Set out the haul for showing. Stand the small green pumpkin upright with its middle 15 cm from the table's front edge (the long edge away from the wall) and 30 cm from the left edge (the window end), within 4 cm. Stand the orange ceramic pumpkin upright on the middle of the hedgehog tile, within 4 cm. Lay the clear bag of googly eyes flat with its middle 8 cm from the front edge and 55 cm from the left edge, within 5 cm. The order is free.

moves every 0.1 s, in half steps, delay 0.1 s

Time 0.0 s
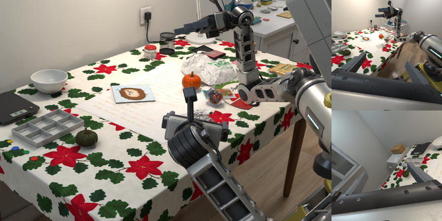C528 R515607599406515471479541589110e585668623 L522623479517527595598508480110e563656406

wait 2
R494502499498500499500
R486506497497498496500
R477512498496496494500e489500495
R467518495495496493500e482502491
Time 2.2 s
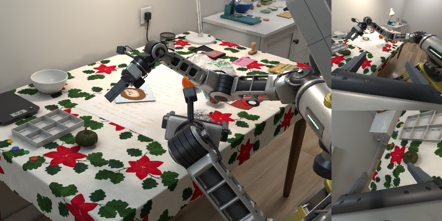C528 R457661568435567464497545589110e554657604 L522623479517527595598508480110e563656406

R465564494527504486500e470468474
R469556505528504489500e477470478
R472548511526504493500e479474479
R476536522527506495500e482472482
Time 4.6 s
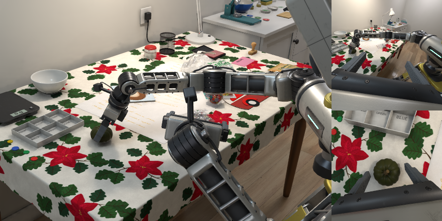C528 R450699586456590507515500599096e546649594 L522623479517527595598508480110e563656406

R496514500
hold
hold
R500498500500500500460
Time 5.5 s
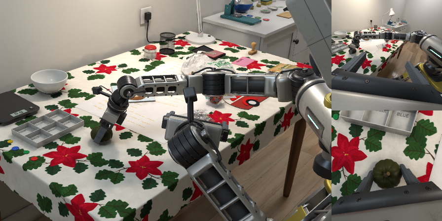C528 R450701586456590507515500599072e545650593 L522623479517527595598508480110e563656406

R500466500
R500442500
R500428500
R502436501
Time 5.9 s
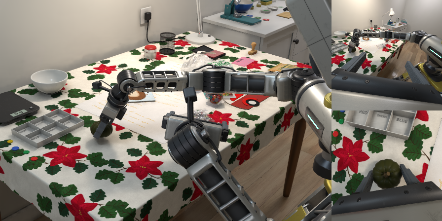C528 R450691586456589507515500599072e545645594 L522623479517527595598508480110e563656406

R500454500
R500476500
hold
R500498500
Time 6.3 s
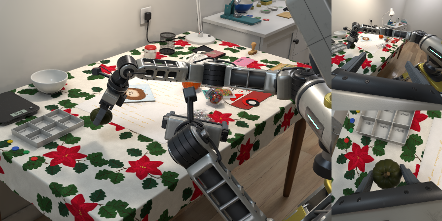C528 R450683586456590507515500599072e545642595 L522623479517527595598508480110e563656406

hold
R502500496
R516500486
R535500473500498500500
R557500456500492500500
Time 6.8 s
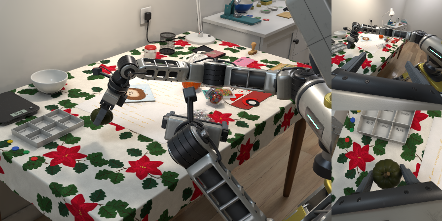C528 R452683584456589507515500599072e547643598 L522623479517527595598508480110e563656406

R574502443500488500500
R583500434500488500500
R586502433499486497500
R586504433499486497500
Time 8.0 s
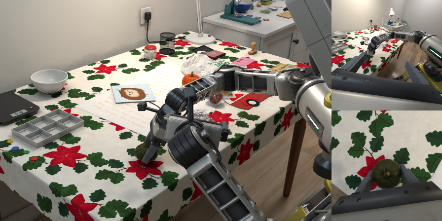C528 R490700555455590498495500600074e560654612 L522623479517527595598508480110e563656406

R500504500
hold
hold
hold
R504478502500500500504e500486504
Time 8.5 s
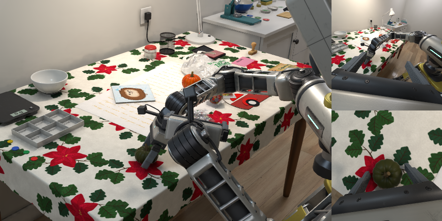C528 R490701555455589498495500600096e560654612 L522623479517527595598508480110e563656406

R508452502e500474509
R512424503
R516408508
R523408531500504500500
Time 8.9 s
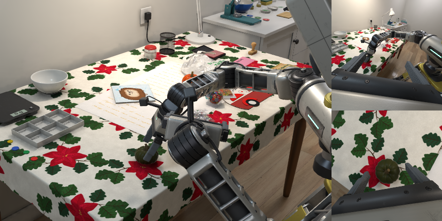C528 R492688555455589498495500600100e560648614 L522623479517527595598508480110e563656406

R528422556501508503500
R530450581503514504500
R531474597504520506500
R533492607505524507500
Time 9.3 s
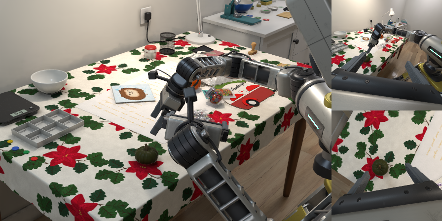C528 R498674569453588503503499600100e570642623 L522623479517527595598508480110e563656406

R532498609505528509500
R533498607505528509500
R533500607505528507500
R532500609505528507500
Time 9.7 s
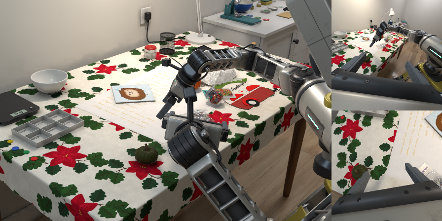C528 R505673593449585516523496597100e588639632 L522623479517527595598508480110e563656406

R532500609505528509500
R534498608506526510500
R534498608506526510500
R533498610505528509500
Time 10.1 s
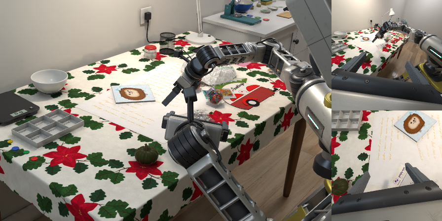C528 R512673617448580530543495590100e605633636 L522623479517527595598508480110e563656406

R533500610505528509500e559484502
R534500608505528507500e550486498
R534498608505528509500e546482496
R534498608505528509500e540482495
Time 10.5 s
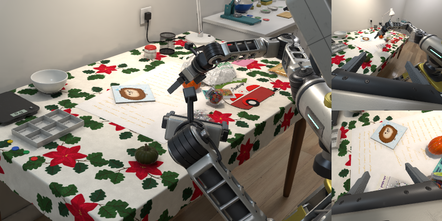C528 R520673641451576543562495579100e618629635 L522623479517527595598508480110e563656406

R536498609506528510500e536490495
R537498607506528510500
R535498606505528509500
R535502606505526507500
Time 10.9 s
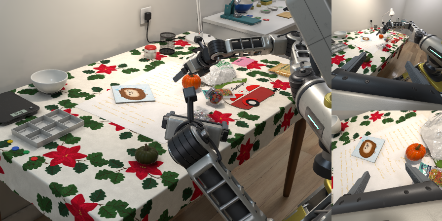C528 R528672665456570556577498564100e624627634 L522623479517527595598508480110e563656406

R535504606505524507500
R535512602504520506500
R532518594502514505500
R523524571501508503500
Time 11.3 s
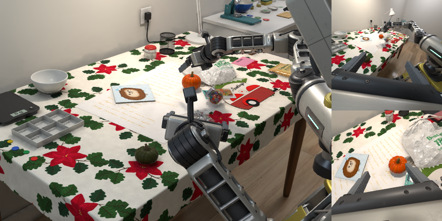C528 R535674688463566565587500550100e625626634 L522623479517527595598508480110e563656406

R514522545
R506512521
hold
hold
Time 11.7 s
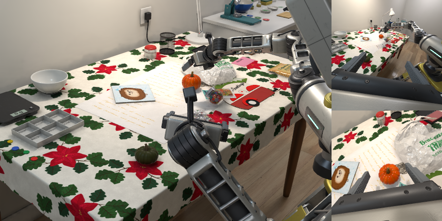C528 R538677696464566566588501548100e624626634 L522623479517527595598508480110e563656406

hold
hold
R498518499
R497538501
R494556508
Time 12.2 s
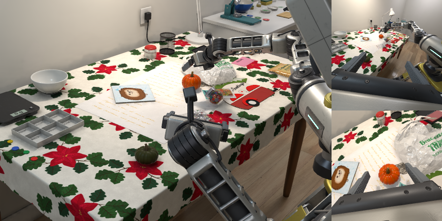C528 R538680696464566566588501548100e623627635 L522623479517527595598508480110e563656406

R491568514
R489564514
R489550514
R491536514
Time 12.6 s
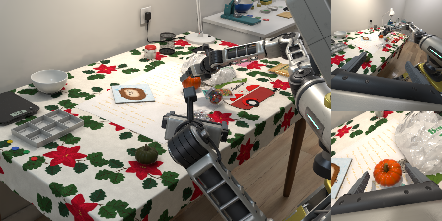C528 R536693699464566566588501548100e616630636 L522623479517527595598508480110e563656406

R495526511
R497514505
hold
hold
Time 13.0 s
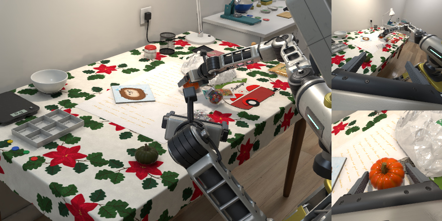C528 R535698701464566566588501548100e613631636 L522623479517527595598508480110e563656406

R502498501503500499460
R501498503502500501460
R500500500500500500460
R500500500500500500490
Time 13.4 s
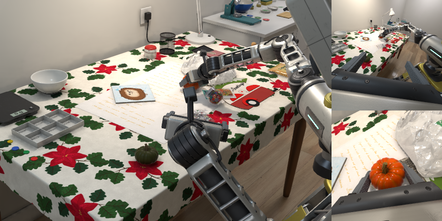C528 R535698701463565566588500548082e613631636 L522623479517527595598508480110e563656406

R500498500500500500490
R500486500500500500490
R500466500
R500442500
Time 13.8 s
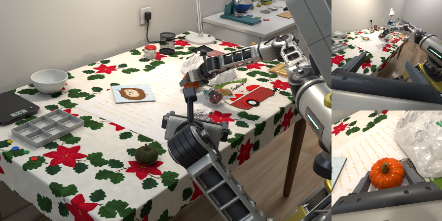C528 R535696701464565566588500548082e615631636 L522623479517527595598508480110e563656406

R500428500e525498499
R500436500e519496498
R500454500e512496499
R500476500
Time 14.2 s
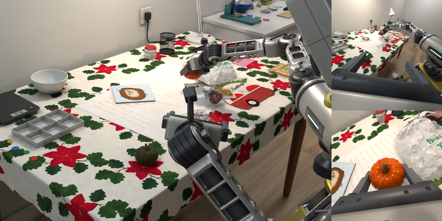C528 R535683701464566566588500548082e619629635 L522623479517527595598508480110e563656406

hold
R500500500
R500500500
R496500498
R478500494500498500500
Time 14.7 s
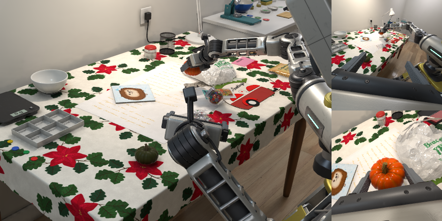C528 R535681701464565566588500548082e619630635 L522623479517527595598508480110e563656406

R455498487500496500500
R427498476500492500500
R405498467500486500500
R394500466500482500500
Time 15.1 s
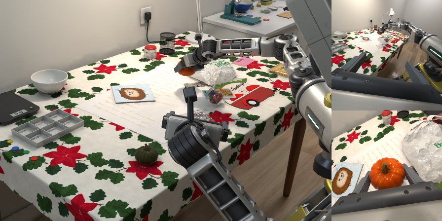C528 R523681697460566564585500552082e608633636 L522623479517527595598508480110e563656406

R394498466500480500500
R393498464502478501500
R393498464502478501500
R393498464502480501500
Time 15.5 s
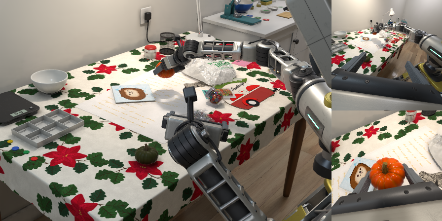C528 R499681690451566557576500565082e591639633 L522623479517527595598508480110e563656406

R395502465499482502500
R400520467499484502500
R414540471502486501500
R444554482502492501500
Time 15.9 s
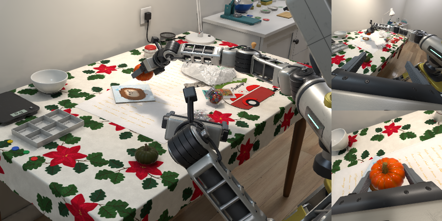C528 R479683683444566551568501574082e576643626 L522623479517527595598508480110e563656406

R475560492
R494548499
R500532500500500500518
R502514501
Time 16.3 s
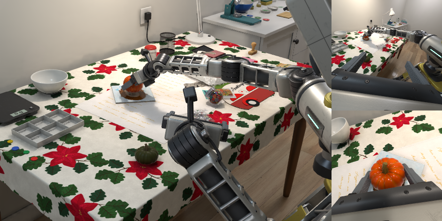C528 R471695680442565549565500576082e565649618 L522623479517527595598508480110e563656406

R500504500
hold
hold
hold
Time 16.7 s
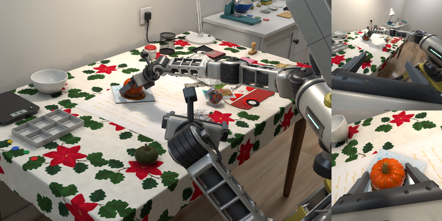C528 R471696680442566549565501576100e564649618 L522623479517527595598508480110e563656406

hold
R504480497500500500510
R511454492
R520430485
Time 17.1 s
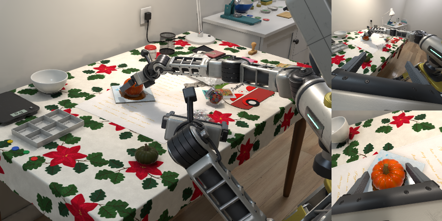C528 R472691680442565549565500576110e568647621 L522623479517527595598508480110e563656406

R528416478501498498500
R543420466500490496500
R555436456498480490500
R560460454497472488500
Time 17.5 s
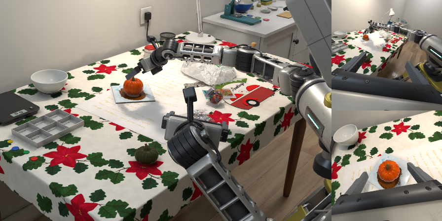C528 R480676674442567546561499579110e579641628 L522623479517527595598508480110e563656406

R559482453496468485500
R558496455496466485500
R559502453496464485500
R560504454497464483500
